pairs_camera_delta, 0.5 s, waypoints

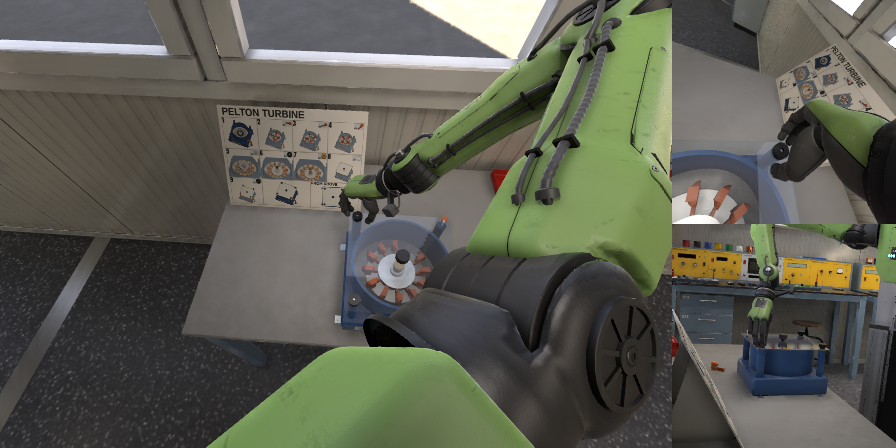R 55 -23 706, 2 58 82, -82 -46 35, 38, tips 15 20 124, 24 73 126, 6 73 126, -10 40 66. Base. Head -37 57. Camera 757, 0 -54 -84

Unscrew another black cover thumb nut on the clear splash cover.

position x=-1 y=+1 z=+0 rotation rx=+2.6 ry=+18.7 rz=+28.8 grip=-1 thumb thumb_x=+0 thumb_y=+0 thumb_z=+0 index index_x=+0 index_y=+0 index_z=+0 middle middle_x=+0 middle_y=+0 middle_z=+0 ring ring_x=+0 ring_y=+0 ring_z=-1 | base forward=+0 left=+0 turn_left=+0.0
